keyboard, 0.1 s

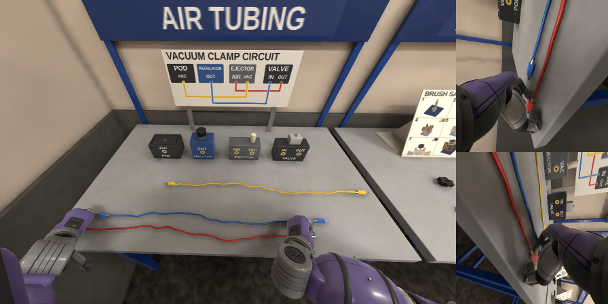R 259 541 151, 71 70 -2, 2 0 100, 17, tips 17 24 106, 17 70 108, 6 44 74, -10 40 66. L -508 541 176, -70 71 3, -3 0 -100, 17, tips 17 -25 106, 17 -69 108, 6 -44 75, -10 -40 66. Base. Head 2 45. Camera 542, 0 71 70, 100 0 0

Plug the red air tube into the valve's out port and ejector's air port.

R> f1 w1 x2 thumb 0 3 0 index 0 -3 0 L> x3 thumb 0 -4 0 index 0 3 0
